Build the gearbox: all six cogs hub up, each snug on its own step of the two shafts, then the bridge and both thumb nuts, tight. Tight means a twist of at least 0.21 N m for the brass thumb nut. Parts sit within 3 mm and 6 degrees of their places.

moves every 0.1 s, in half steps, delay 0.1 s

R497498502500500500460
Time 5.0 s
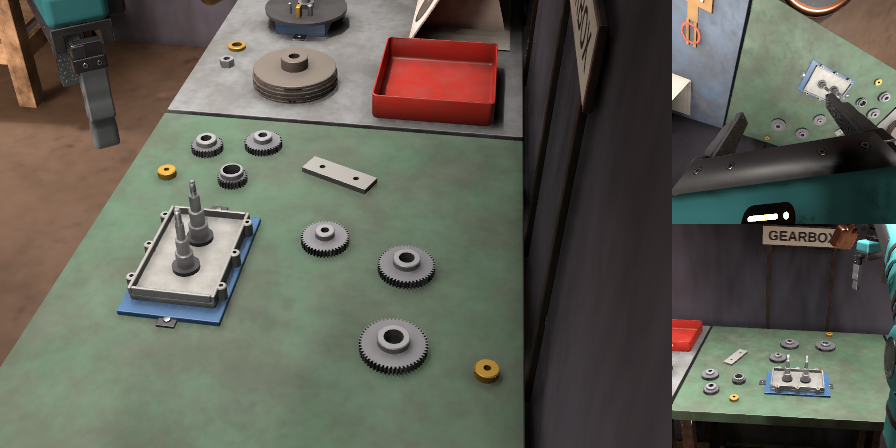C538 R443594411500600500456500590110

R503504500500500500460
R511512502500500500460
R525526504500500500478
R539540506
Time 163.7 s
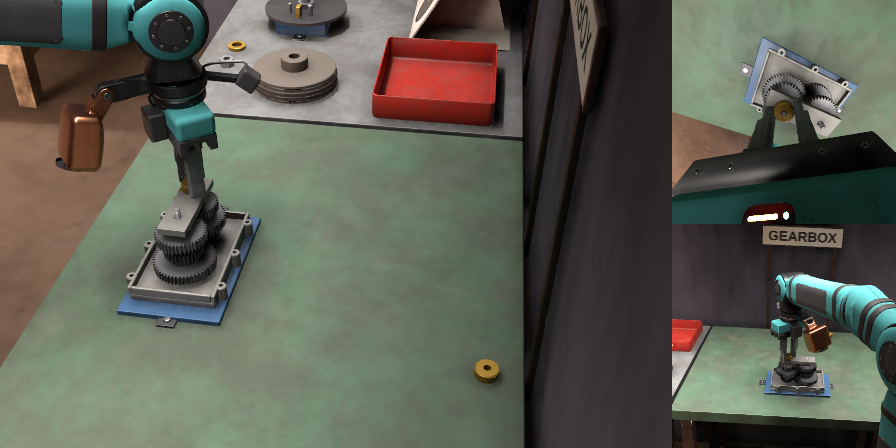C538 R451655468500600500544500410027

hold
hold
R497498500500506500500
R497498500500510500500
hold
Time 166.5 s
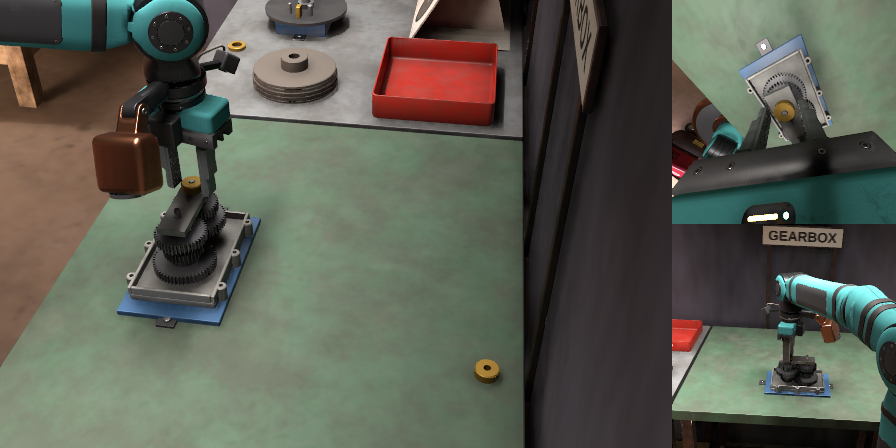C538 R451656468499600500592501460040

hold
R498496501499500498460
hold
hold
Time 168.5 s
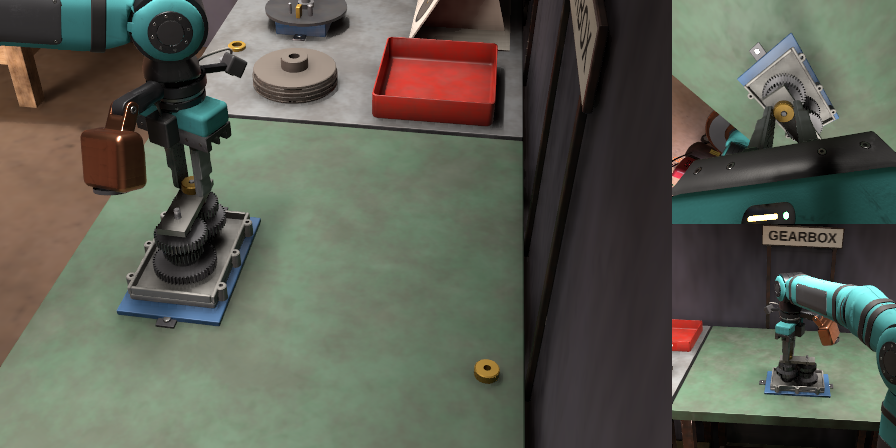C538 R451656468500600500583500444027

R498498501500524500500
hold
hold
hold
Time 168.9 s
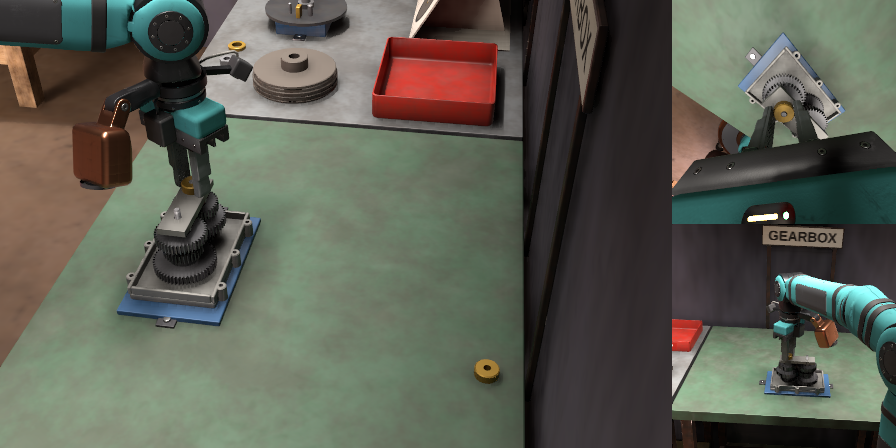C538 R452656468500600500574500433027

hold
R497498500500510500500
R497498500500520500500
R497498500500528500500
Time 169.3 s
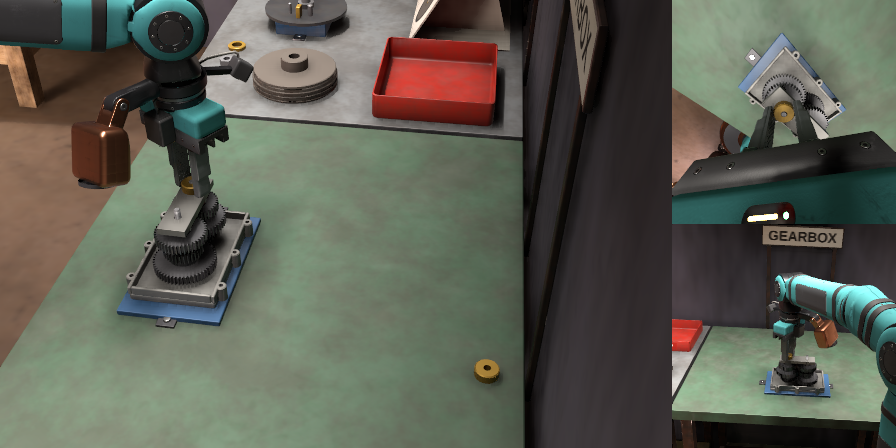C538 R452656468500600500573500431027

R497498500500530500500
R497498500500522500500
hold
hold
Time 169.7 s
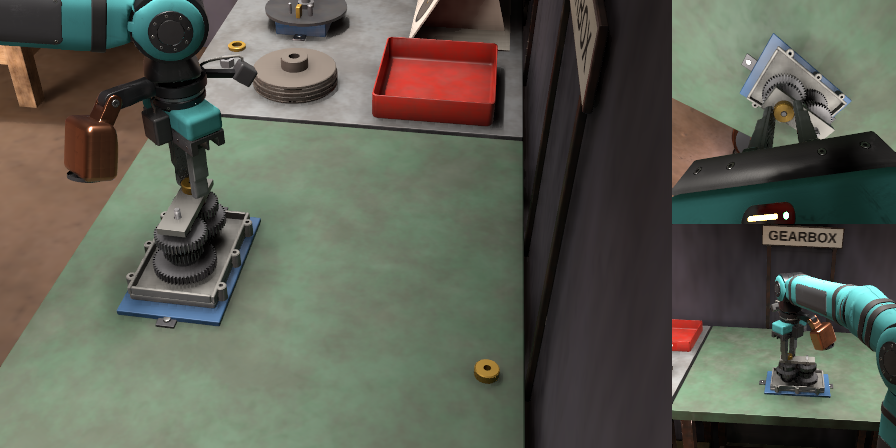C538 R451656468500600500562500421026

R497498500500502500500
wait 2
R498498501500510500500
R498498501500520500500
R498498501500528500500
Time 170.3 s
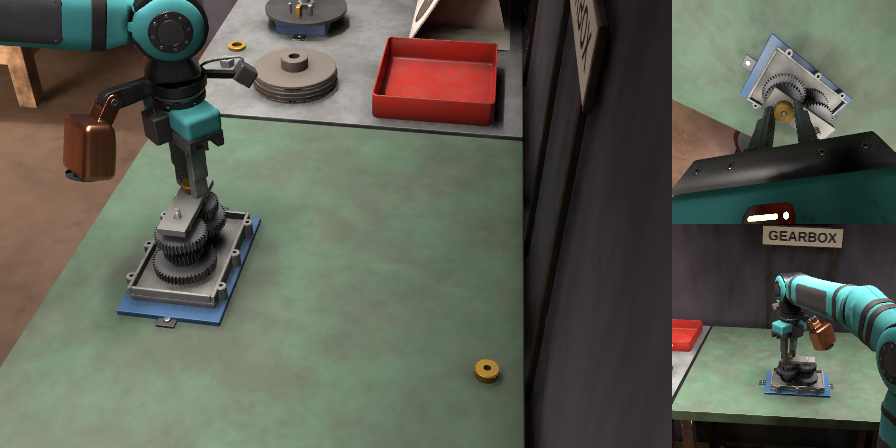C538 R451656468500600500560500420026

R497498500500530500500
R497498500500524500500
hold
hold
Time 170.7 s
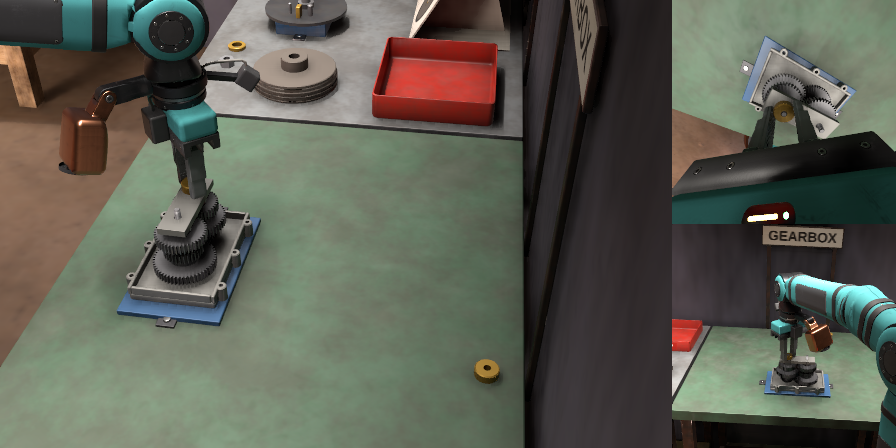C538 R451656468500600500549500413026

hold
hold
hold
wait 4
R498498501500502500517
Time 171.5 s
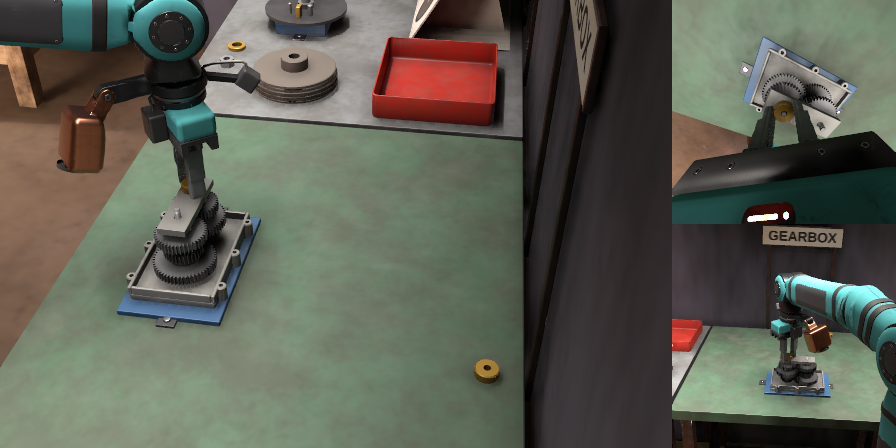C538 R451656468500600500547500412026

hold
hold
hold
hold
hold
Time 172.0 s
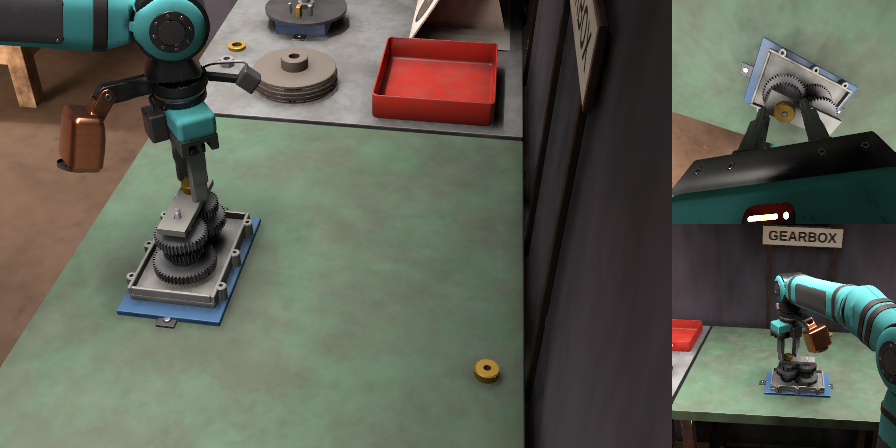C538 R451656468500600500546500411043

R497492500
R497488500502498499500
R497482500502490499500
R497478500500478500500
R499472498500466500500
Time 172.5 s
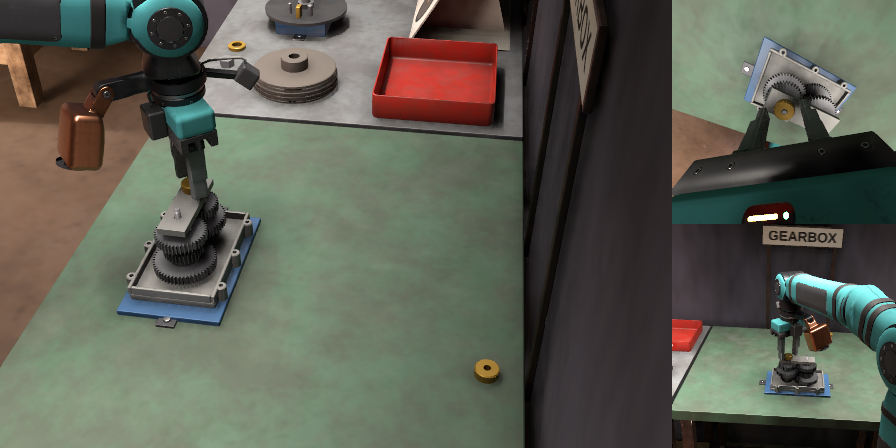C538 R451654468500600500548500412043

R500468500500458500500
R504466495500452500500
R509468491500450500500
R518476487500450500500
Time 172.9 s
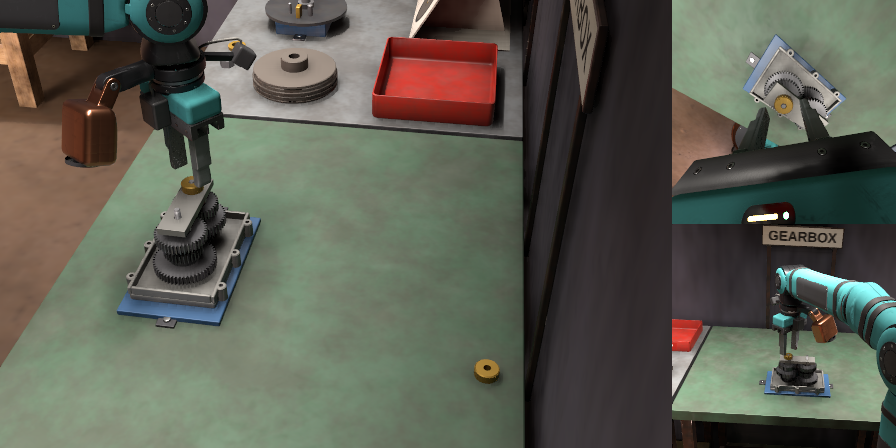C538 R452649468500600500567500426043

R523484484500450500500
R526492481500450500500
R528496480500450500500
R529498479499450498500
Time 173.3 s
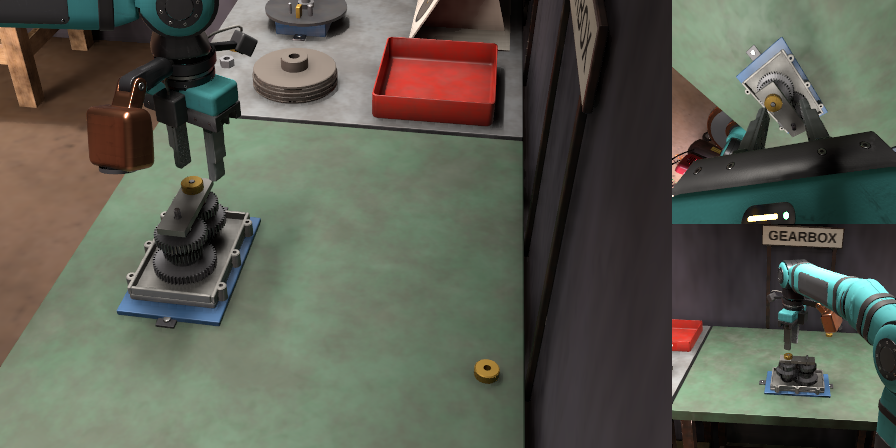C538 R456647465499600500585501448043

R529498479499450498500
R528498477499450498500
R526496479500450500500
R528498480500450500500
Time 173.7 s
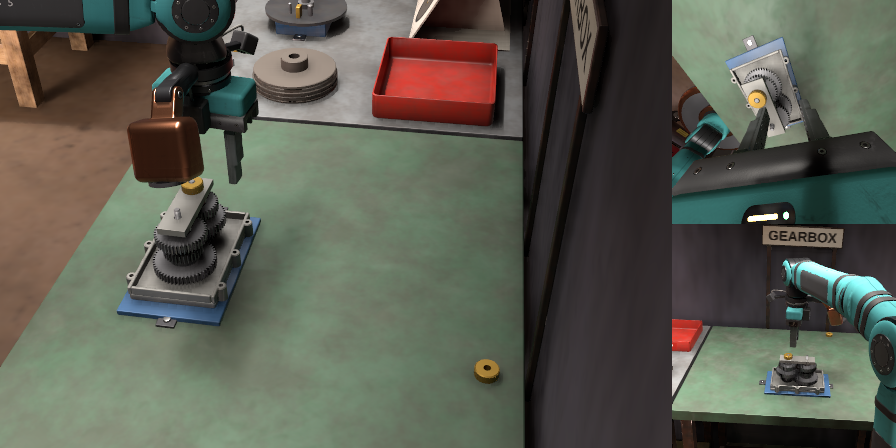C538 R461647462500600500597500474043

R528498480500450500500
R528498480502450499500
R528496480500450497500
R529496479500450497500
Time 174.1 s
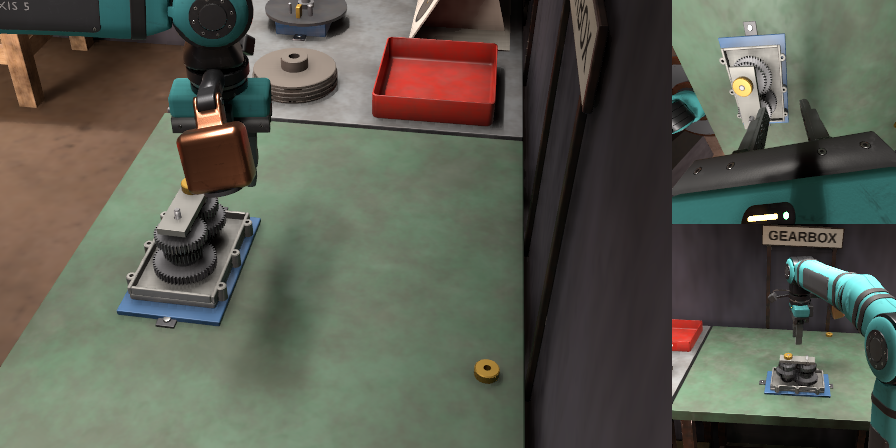C538 R465647458499600500600501503043

R529498479499448498500
R529498479500448500500
R528496480500450500500
R528496480500450500500
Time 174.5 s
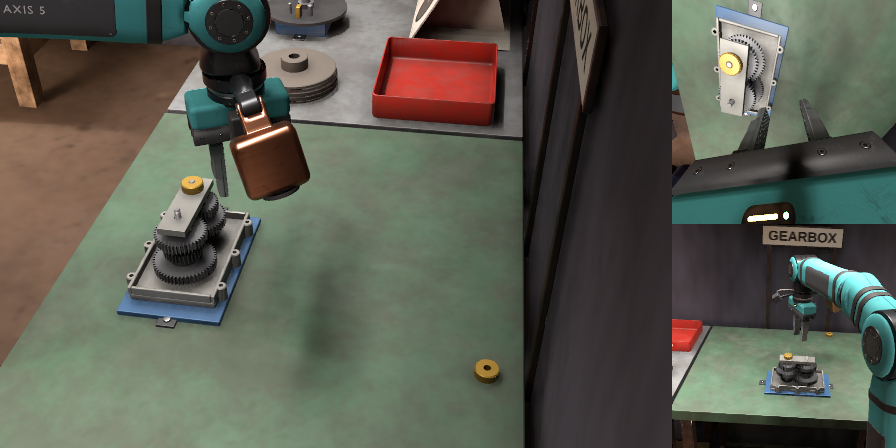C538 R471647455500600500595500531043

R528498480499450498500
R528498480499450498500
R528498480500450500500
R526498479503450500500
